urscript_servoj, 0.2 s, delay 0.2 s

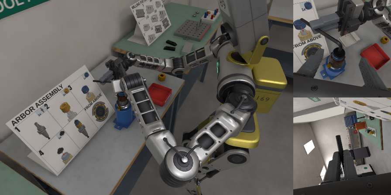R joints 48 5 -31 72 -84 46 30, 591 86 1060, 31 95 0, 0 0 -100, 8. L joints 90 60 -77 114 -82 51 -4, 481 117 1087, 41 -65 -64, -85 -53 0, 72. Torso joints 404. Base. Camera 241 727 1642, 16 -70 -70, -97 -23 1
servoj([0.8413, 0.0936, -0.5494, 1.2484, -1.4581, 0.8049, 0.5284]) # right
rq_move(236) # right
servoj([1.5678, 1.0454, -1.3500, 1.9867, -1.4246, 0.8984, -0.0765]) # left
rq_move(88) # left
set_torso([0.404])
set_base([0.000, 0.000, 0.0000])

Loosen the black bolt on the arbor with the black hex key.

servoj([0.9006, 0.0428, -0.5287, 1.1063, -1.3578, 0.9366, 0.4042]) # right
rq_move(255) # right
